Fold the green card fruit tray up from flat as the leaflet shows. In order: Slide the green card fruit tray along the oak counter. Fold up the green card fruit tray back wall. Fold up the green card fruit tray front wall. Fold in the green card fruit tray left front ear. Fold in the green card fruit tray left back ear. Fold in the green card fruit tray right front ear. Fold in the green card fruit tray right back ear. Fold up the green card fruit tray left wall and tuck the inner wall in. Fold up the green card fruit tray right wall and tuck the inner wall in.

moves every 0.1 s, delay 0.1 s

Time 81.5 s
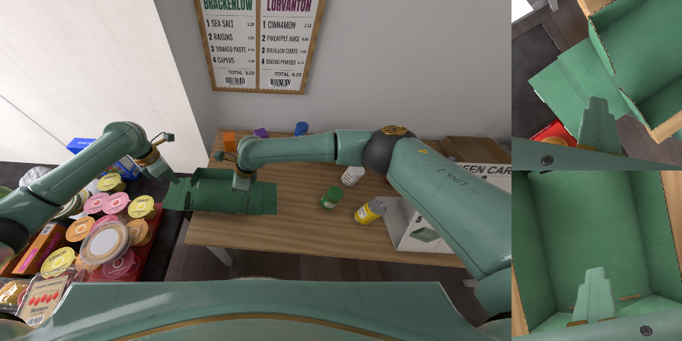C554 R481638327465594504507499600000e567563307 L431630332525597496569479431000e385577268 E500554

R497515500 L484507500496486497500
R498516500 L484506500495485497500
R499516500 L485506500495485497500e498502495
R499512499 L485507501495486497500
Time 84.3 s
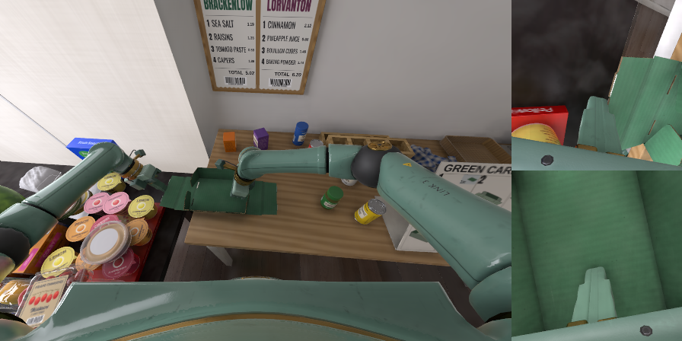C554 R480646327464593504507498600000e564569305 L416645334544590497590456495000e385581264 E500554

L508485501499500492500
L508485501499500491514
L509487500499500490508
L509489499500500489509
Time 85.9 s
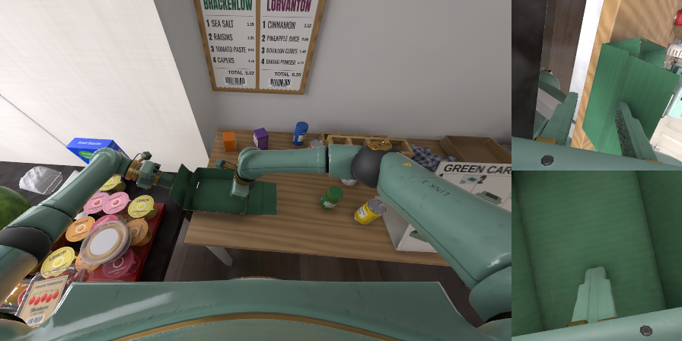C554 R479646327464593504507498600000e564569305 L431637333581558494558419497043e390585266 E500554

L506497498500500499500
L512494496500500498500
L514493497
L513494499
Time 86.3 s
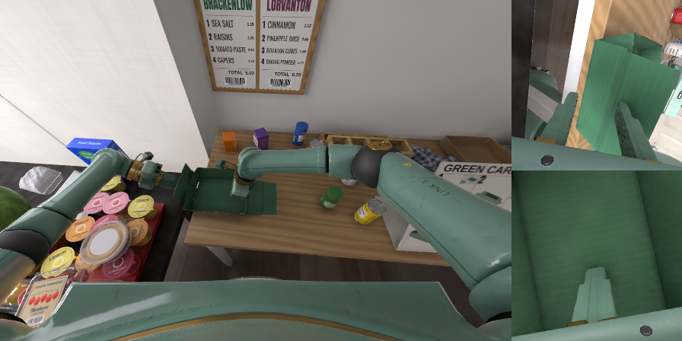C554 R479646327464593504507498600000e564569305 L435635332582557495557418497043e390586264 E500554

L513496499
L513496499
L513496500
L513497500
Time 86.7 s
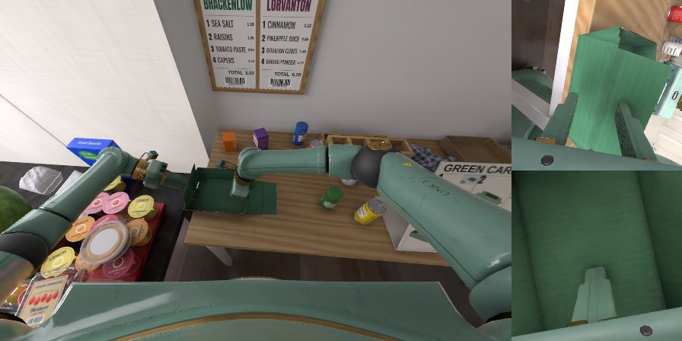C554 R479646327464593504507498600000e564569305 L441633332582557494557418497043e390586264 E500554

L512499500
L510500500
L506500500
hold
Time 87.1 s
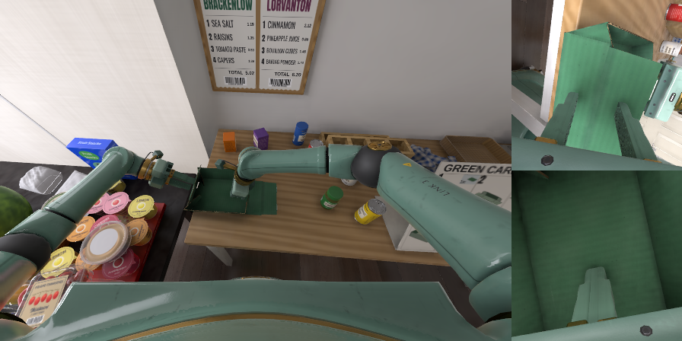C554 R479646327464593504507498600000e564569305 L445632332582557494557418497043e390587263 E500554

hold
hold
L492499499500500501503
L483498498500500502494
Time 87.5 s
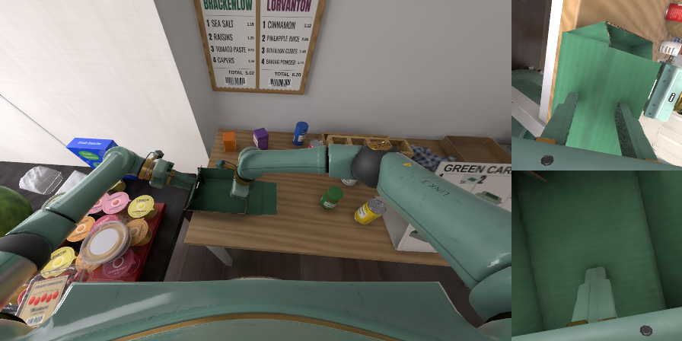C554 R479646327464593504507498600000e564569305 L444632331582557494557418497046e390587263 E500554

L477498499500500503500
L475499501500500504489
L474501502500500505500
L475504502500500506496
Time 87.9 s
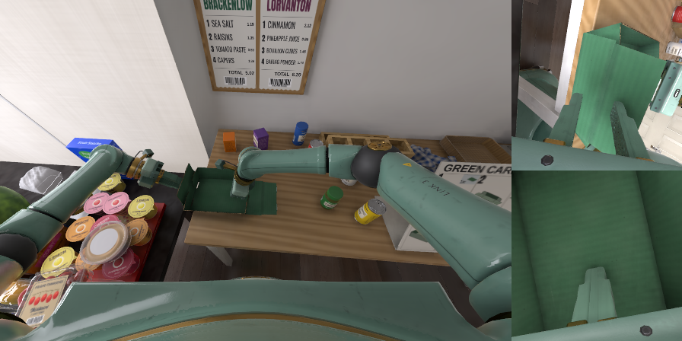C554 R479646327464593504507498600000e564569305 L433632331579562495562421497034e386583263 E500554

L475505501501500507500
L476505501501500508500
L476502501500500508500
L476497502500500509500
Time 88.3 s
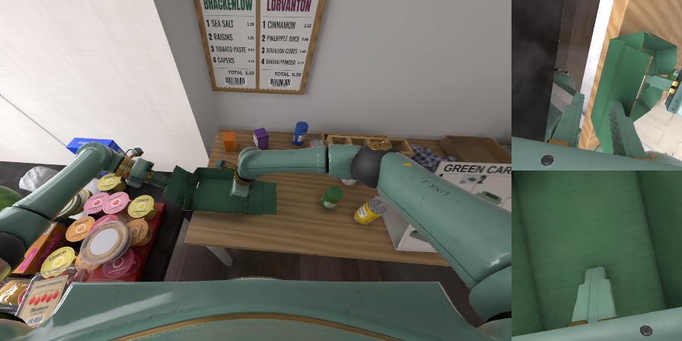C554 R479646327464593504507498600000e564569305 L423633332571570495570429496030e384580263 E500554

L479490502500500509500
L485485501500500508500
L499481500500500506500
L513480501500500504500
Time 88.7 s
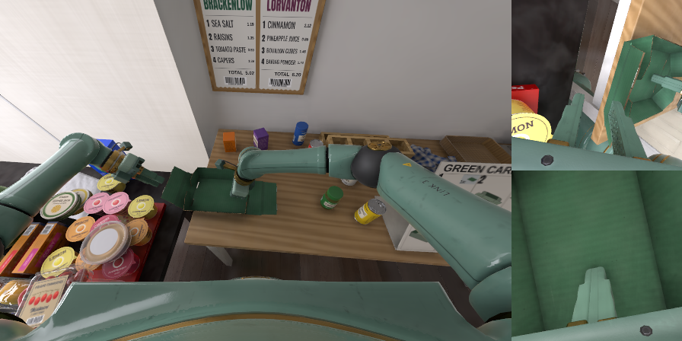C554 R479646327464593504507498600000e564569305 L418627332563578496578437496030e380575262 E500554

L516486500500500503500
R500508499499500500500 L514492500500500502500
L508496500500500501500
hold
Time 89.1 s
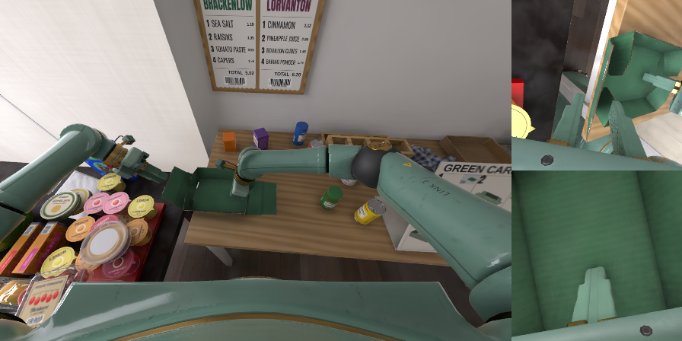C554 R479646327463593504507499600000e564569305 L423623332559580496580440496030e379573262 E500554

hold
hold
L504507501500500500497
L509513501500500500493
L512516500
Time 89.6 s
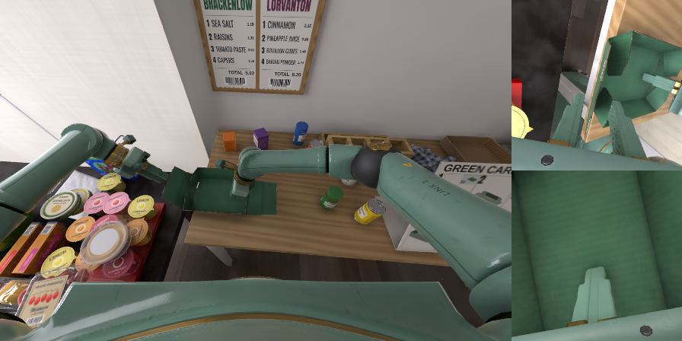C554 R479646327463593504507499600000e564569305 L424625332560580496580440496023e380575262 E500554

L512515499500500500497
L512515499e508512500
L511514499
L506509500
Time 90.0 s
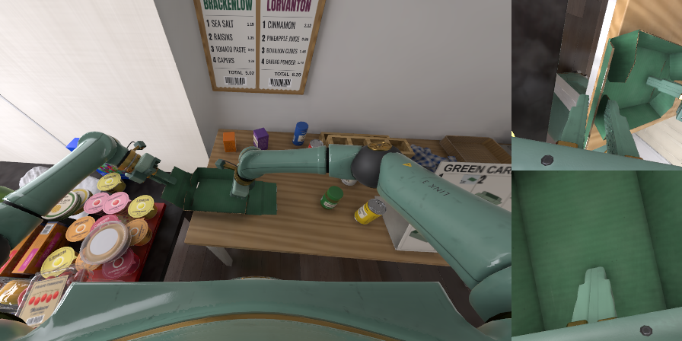C554 R479646327463593504507499600000e564569305 L430631331560580496580440496020e383579262 E500554

hold
hold
L499500500500500500480
hold
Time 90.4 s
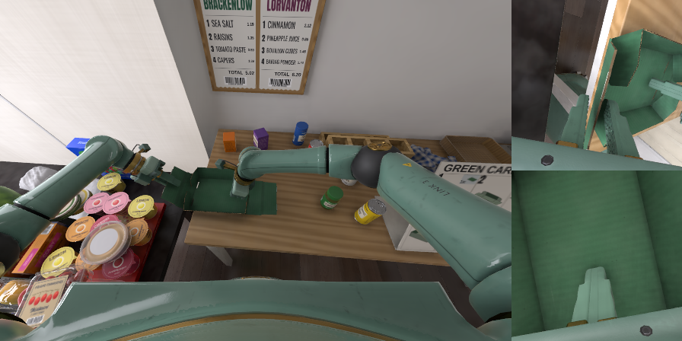C554 R479646327463593504507499600000e564569305 L431632331560580496580440496020e383580262 E500554

hold
hold
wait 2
L499501501500500506500
L498502501501500512500
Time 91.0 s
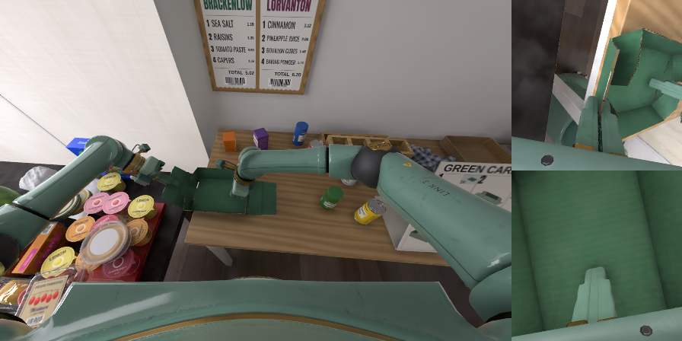C554 R479646327463593504507499600000e564569305 L431633331559581496581441496001e383579262 E500554

L499503501501500515500
L499503501501500515500
L498504501501500514500
L498504502500500514500
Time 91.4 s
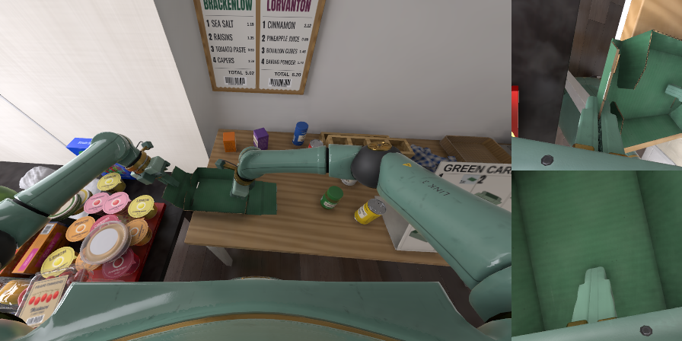C554 R479646327463593504507499600000e564569305 L430633331540592497591460495001e383578265 E500554

L499504502500500515500
L500504501501500515500
R501508499 L500505500500500514500
L500505500500500514500
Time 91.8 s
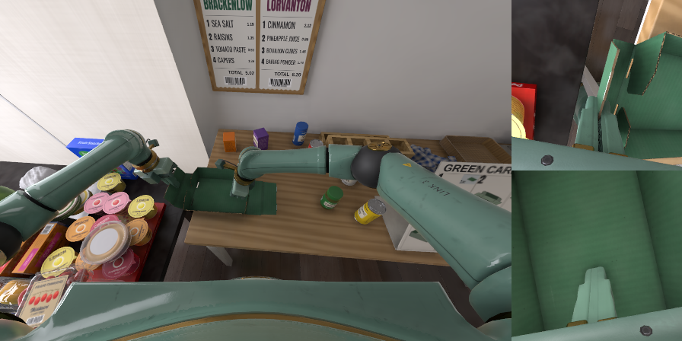C554 R479646327463593504507499600000e564569305 L430635332519598498598481494001e385577268 E500554

L500505500500500514500
L500505500500500514500
L500506500500500514500
L500507499500500514500
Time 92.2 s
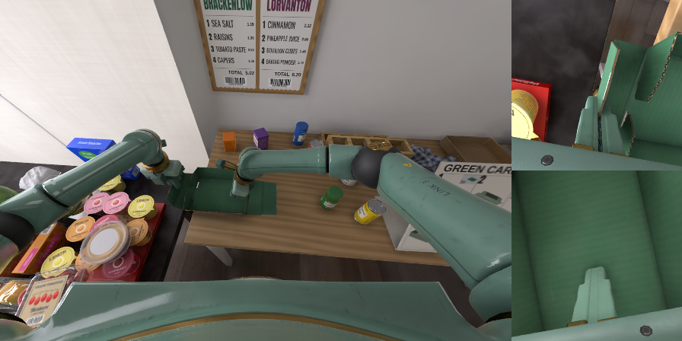C554 R479646327463593504507499600000e564569305 L430636332498600500600502494001e388578273 E500554

L501507500500500514500
L502507500500500514500
L502506500500499514500
L502506499500499513500
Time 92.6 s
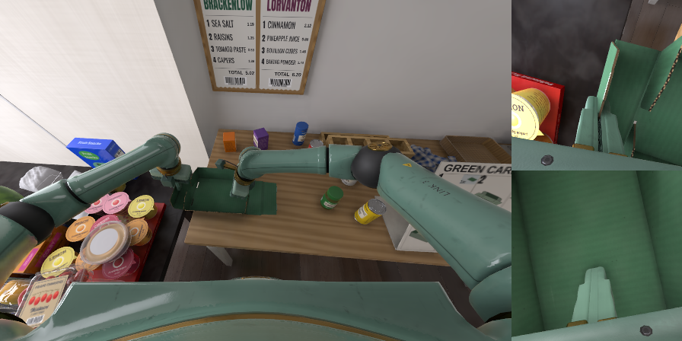C554 R479646328463593504507499600000e564569305 L430638332475597501597525495001e394579278 E500554

L503507499500500513500
L503507499500500513500
L504507499500500513500
L504507499500500513500
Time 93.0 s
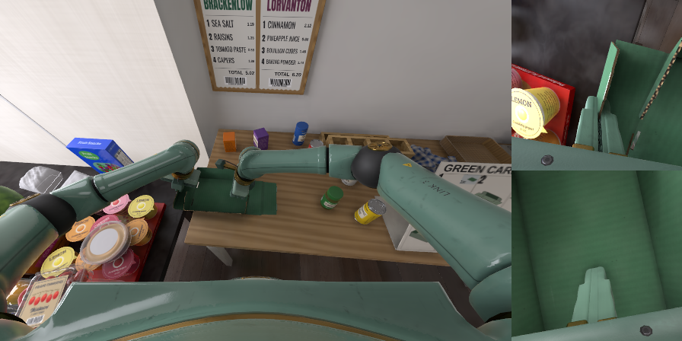C554 R479646327463593504507499600000e564569305 L431641331455589502589545495001e401581283 E500554

L504508500500499513500
L504507500500499512500
L504504500500500507500
hold
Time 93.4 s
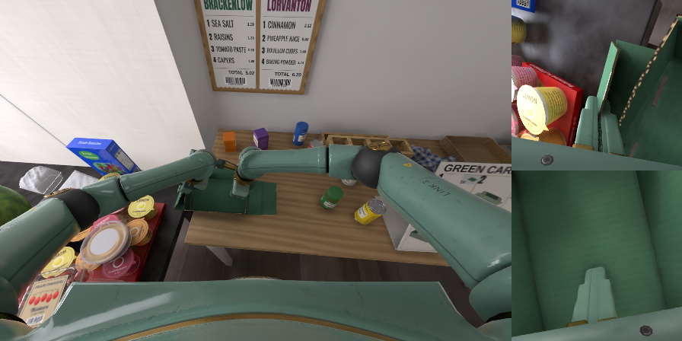C554 R479646327463593504507499600000e564569305 L431643331438578503578562496001e409584286 E500554

hold
L502497500499499494500
L502493500499499490500
L502492501499500489500
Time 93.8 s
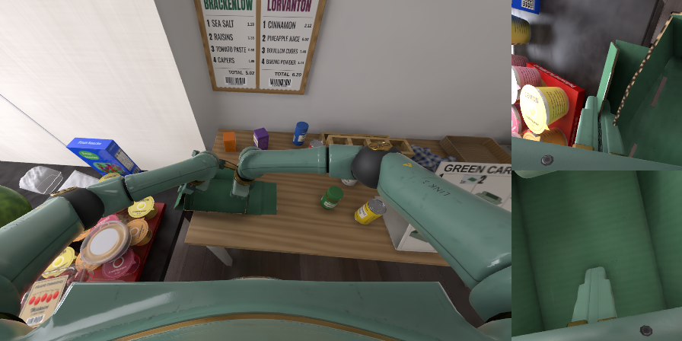C554 R479646327463593504507499600000e564569305 L431642331440580503580560496001e406582286 E500554

L502492501499500489500
L502492501499499489500e488498493
L503492500499499490500
L503492500499499490500
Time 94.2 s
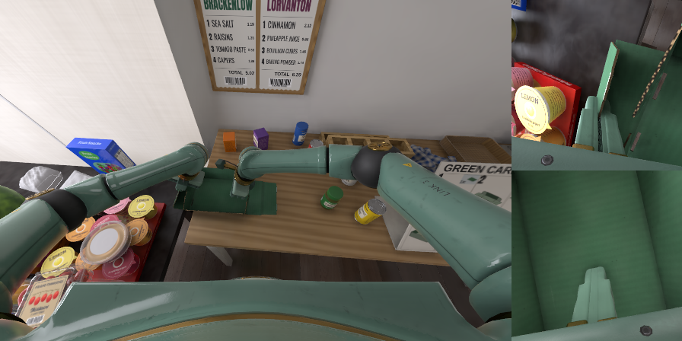C554 R479646328463593504507498600000e564569305 L431638332453588502588547495001e401581283 E500554

L503493500499499489500
L503493500499500489500
L504494500499500490500
L504494500499499491500
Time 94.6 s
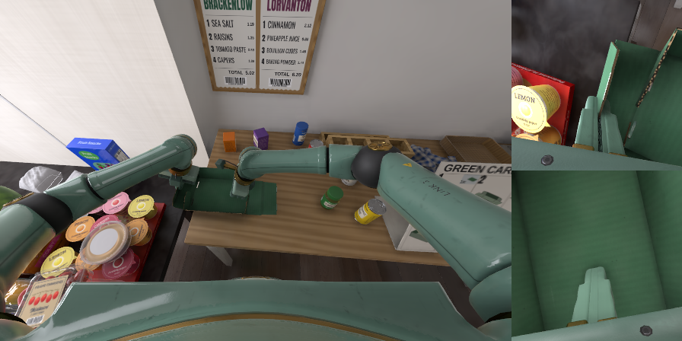C554 R479646327463593504507499600000e564569305 L432635331467594501594533494001e396579280 E500554

L504495500499499491500
L503497500499499494500
hold
hold
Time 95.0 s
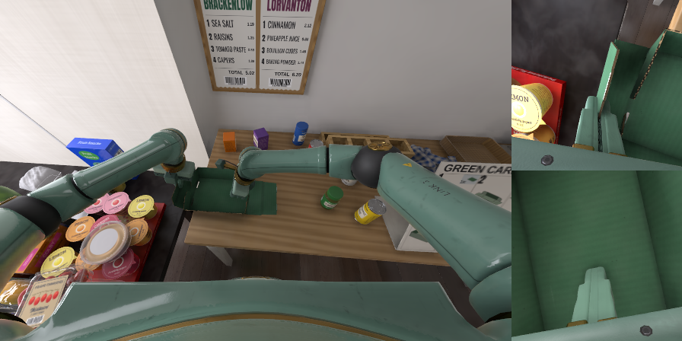C554 R479646327463593504507499600000e564569305 L433633331477597501597523494001e394578279 E500554

hold
L500501500500499500523
hold
hold
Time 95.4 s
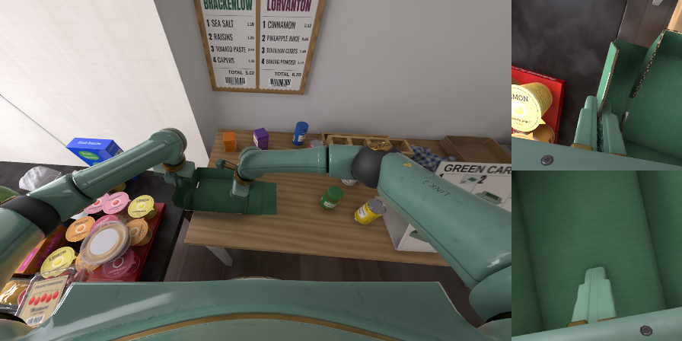C554 R479646327463593504507499600000e564569305 L433633331477597501597523495024e394578279 E500554

hold
L500496500500500499500
L502488500499500497500
L503482500499500496500
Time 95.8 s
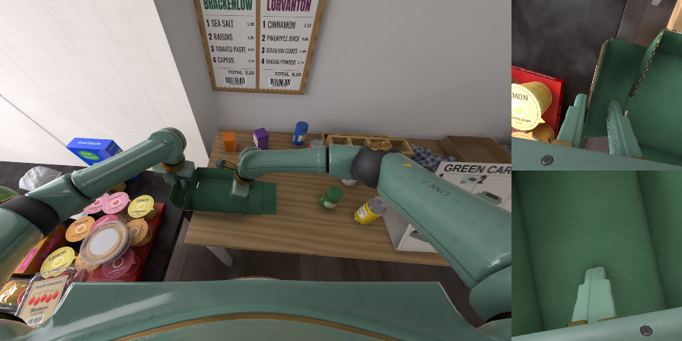C554 R479646327463593504507499600000e564569305 L434631331479598500598521495024e393577279 E500554

L502481500500500496505
L502481500500500496504
L503481501499500496500
L503486501499500497500
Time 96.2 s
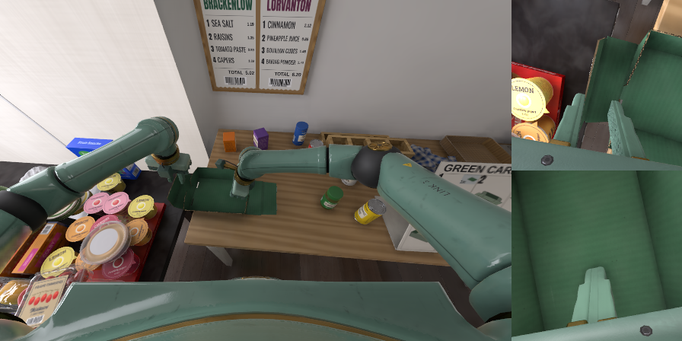C554 R479646327463593504507499600000e564569305 L435622331484599500599516495028e391573280 E500554

L501494501
hold
hold
L500500500
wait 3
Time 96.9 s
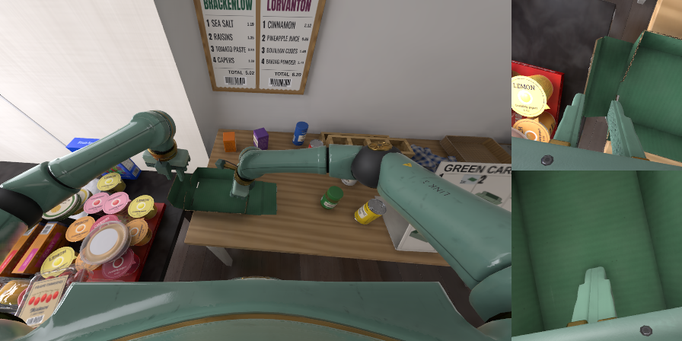C554 R479646327463593504507499600000e564569305 L435620331486599500599514495028e390572280 E500554

L490504501499500493505
L481508501499500486500
L477509501499500483500
L478508502500500483503e485504474
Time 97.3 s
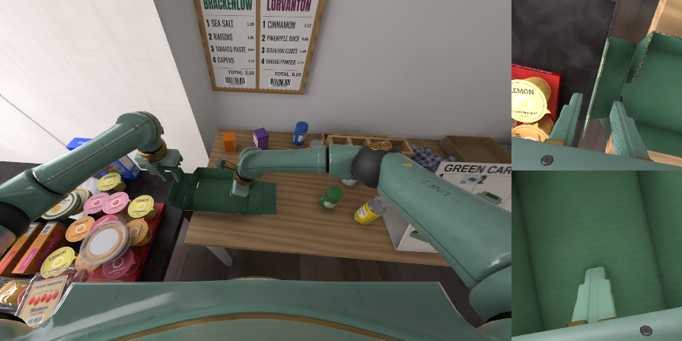C554 R480646327463593504507499600000e565569305 L429623331502600498600498495033e385573273 E500554

L478507502500500483500
L480508502499500483500
L489510502499500483500
L499512501500500483500
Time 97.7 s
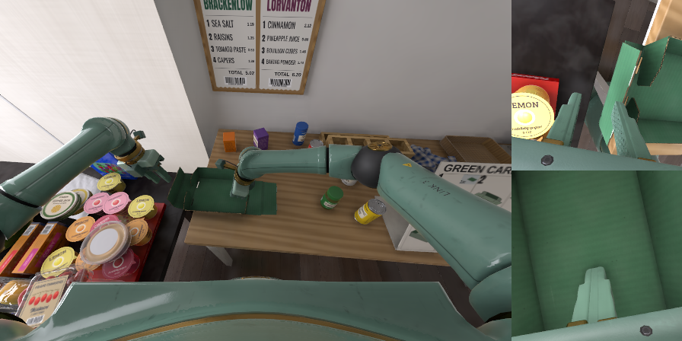C554 R479646327463593504507499600000e564569305 L421627332527596497596472495036e381574265 E500554

L504513501500499483500
L505513501499499484500
L503508500499500490500
hold
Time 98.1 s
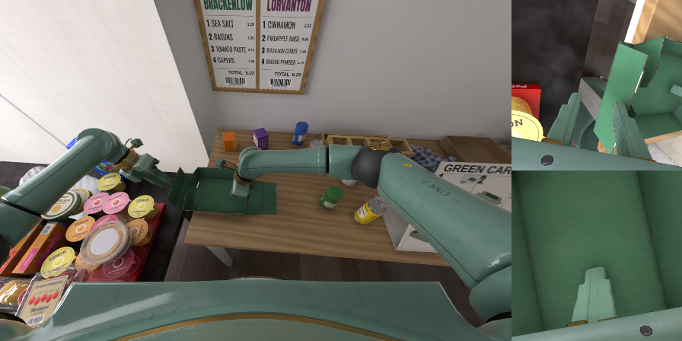C554 R479646327463593504507499600000e564569305 L423632332547588496588452496036e382578262 E500554

hold
L500500501500500500500
hold
L504501500500500497500
L511502499500500491500
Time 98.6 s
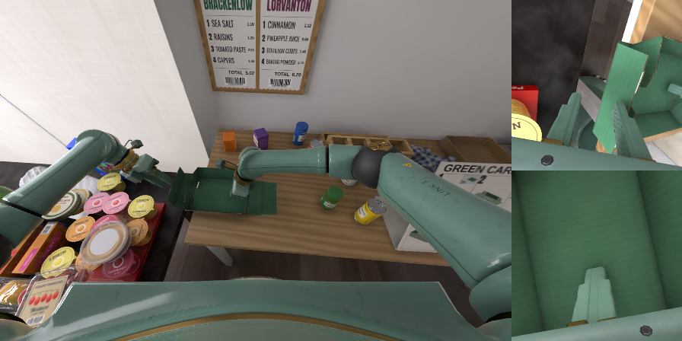C554 R479646327463593504507499600000e564569305 L423632332549587497587451495036e382578262 E500554

L515502499499500487500
L515502500499500486500
L513502500499500487500
L514502500499500488500
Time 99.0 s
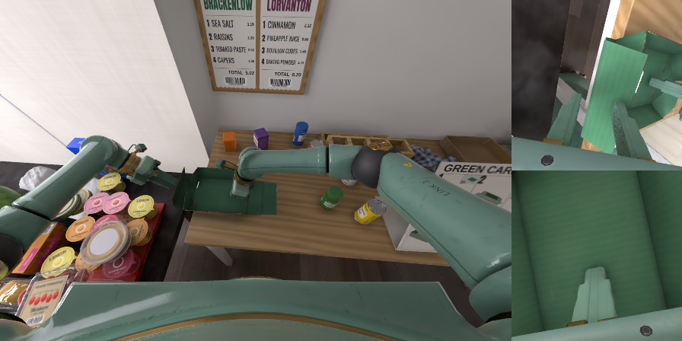C554 R479646327463593504507499600000e564569305 L429632332565576495576435496036e385582262 E500554

L514502499499500489500
L514503499500500490500
L513503499500500492500
L511502500500500495500
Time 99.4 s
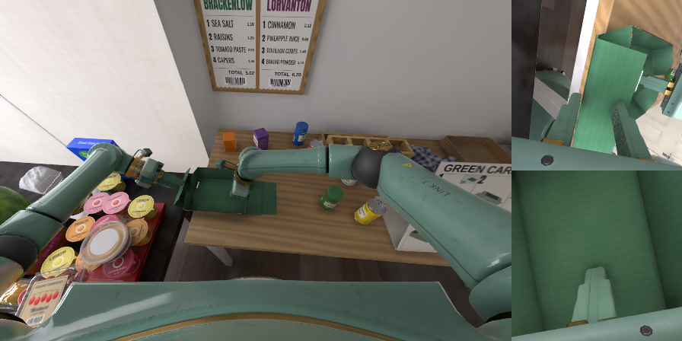C554 R479646327463593504507499600000e564569305 L435633331576565495565424496036e388585262 E500554

L509501500
L508500500
L508501500500500502500
L508502500500500504500
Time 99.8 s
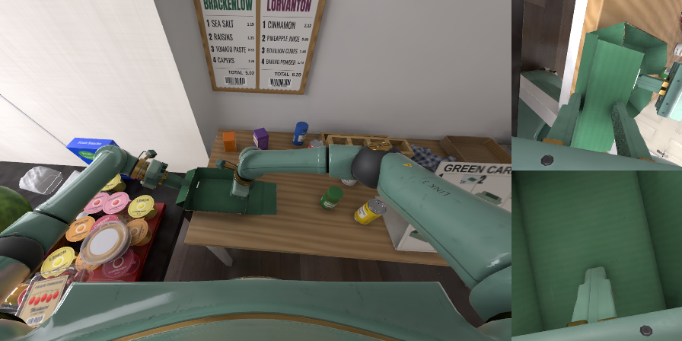C554 R479646327463593504507499600000e564569305 L439634331576565495565424496036e389586262 E500554

L506501500500500504500
hold
hold
hold
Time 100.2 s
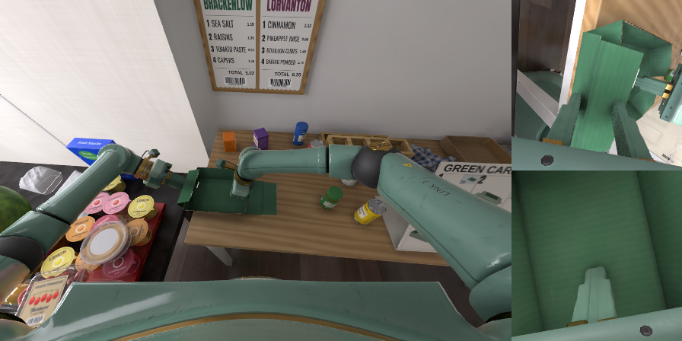C554 R479646327463593504507499600000e564569305 L440634331574567495567426496036e389586262 E500554

L503502500500500506500
L505502500501500512500e500499501
L505503500501500516500
L505504500500500518500
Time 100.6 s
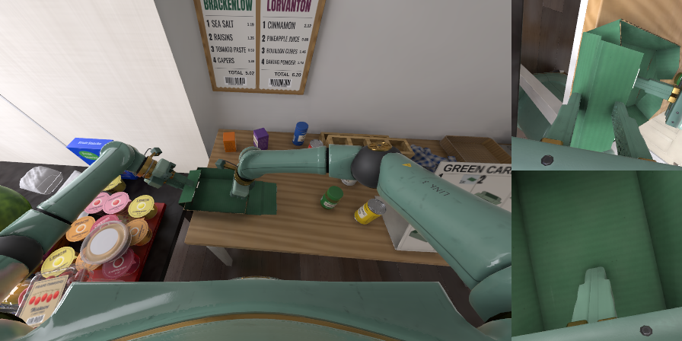C554 R479647328463593504507498600000e564569305 L442634331564577496577436496037e388586263 E500554

L504505500500500519500
L502507500501500520495
L501508500501500520500
L499509501501500520500
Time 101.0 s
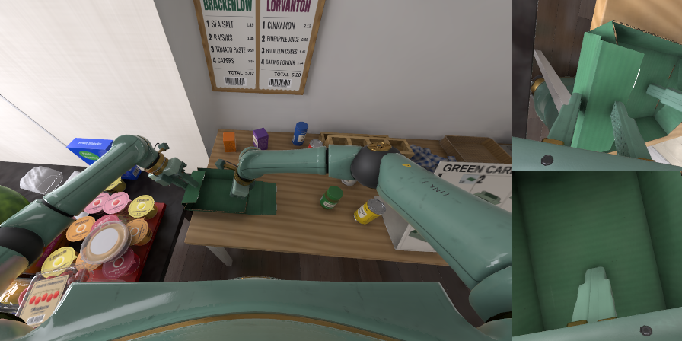C554 R479647328463593504507498600000e564570305 L444634331541591497591459495035e389583267 E500554

L497511500500500520500
L496512500500500519494
L495514500501500518500
L494516500501500517500
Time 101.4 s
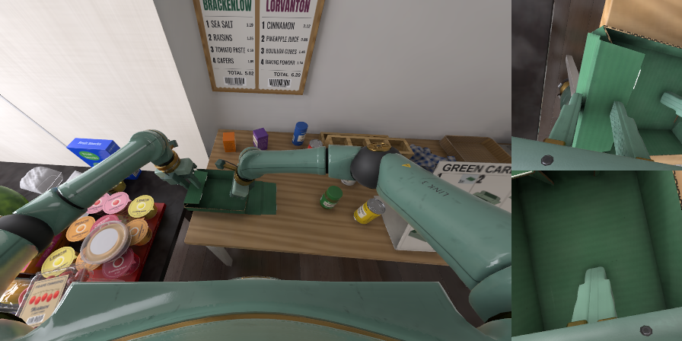C554 R479647328462593504507498600000e563570305 L446634331519598499598481495034e391582273 E500554

L492515501500500513500
L491515501
L491515501499500505505
hold
hold
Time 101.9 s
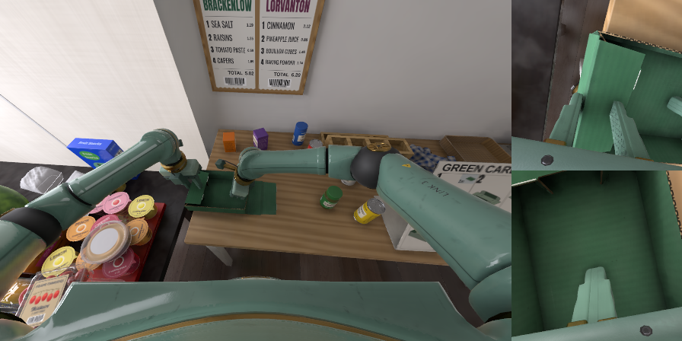C554 R479647328462593505507498600000e563570305 L447634331512599499599488494033e393582276 E500554

L494511500499500498514
L496507500499500491504
L500503500499499486500
L501498500499500485497
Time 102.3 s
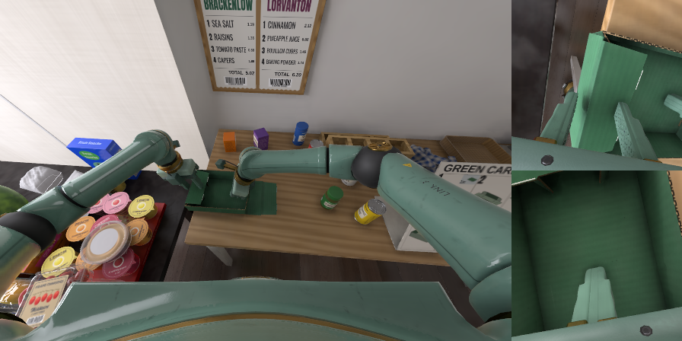C554 R479646327463593504507499600000e564569305 L447635331526597498596474495037e391582271 E500554

L499497500499500483500
L498496500499500482500e495505486
L499496500499500482500
L499496500499500482500
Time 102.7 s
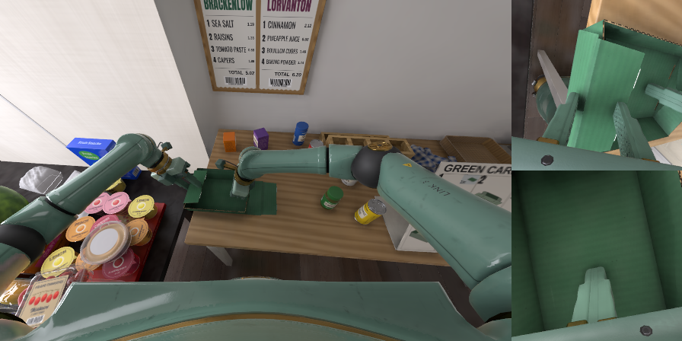C554 R479646327463593504507499600000e564569305 L446633330550586496586450495041e389584266 E500554

L498497501499499485500
L498498501499499487500
L499498501499500489500
L500498501499500491500
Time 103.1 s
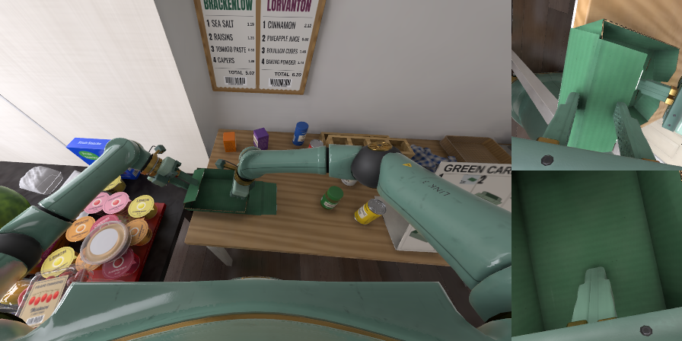C554 R479646327463593504507499600000e564569305 L445632330567574495574433496041e388585263 E500554

L500499501500500495500
hold
hold
hold
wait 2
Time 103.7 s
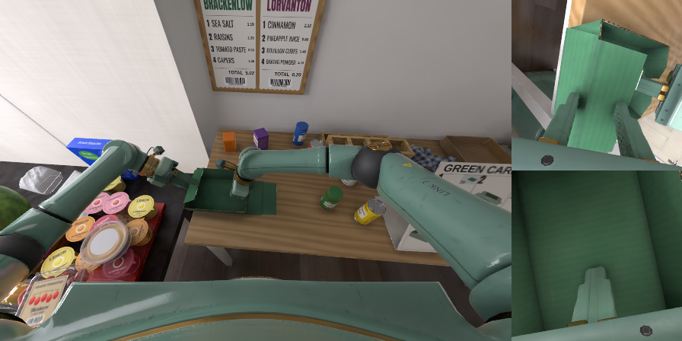C554 R479646327463593504507499600000e564569305 L445631331570571495571430496041e389586263 E500554

L501500499
hold
hold
hold
L500502501500500505500
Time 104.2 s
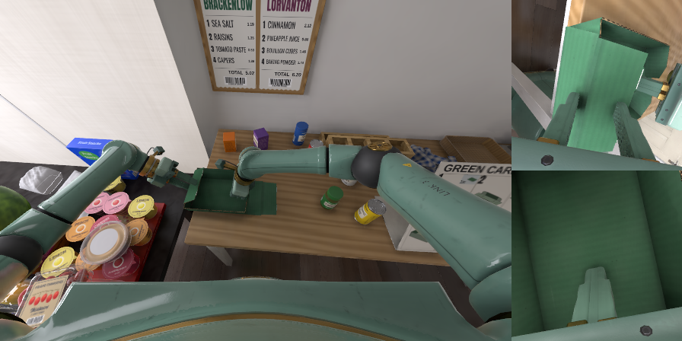C554 R479646327463593504507499600000e564569305 L446631330570571495571430496041e388586262 E500554

L500503501501500511500
L501504501501500515500
L501504501501500516500
L502504500500500516500
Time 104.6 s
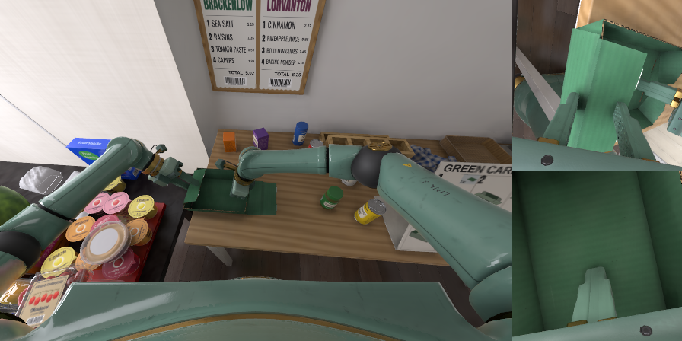C554 R479647327463593504507499600000e564569305 L446633330555584496584445495041e388584265 E500554

L501505500500500517496
L501506500501500517500
L501507500501500517500
L500509500500500516500
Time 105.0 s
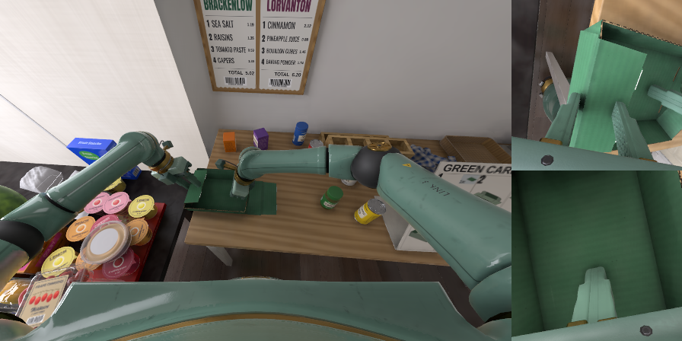C554 R479647328463593504507498600000e564569305 L446633331533594498594467495037e389582270 E500554

L500511500500500515497
L500513500500500514506
L500515501500501513500
L499515501500501509500
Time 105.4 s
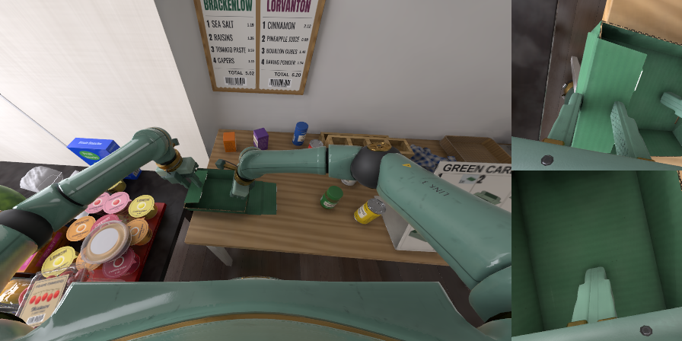C554 R479647328463593504507498600000e564570305 L447633331516599499599484495035e392581275 E500554

L499515501500500505500
hold
hold
hold
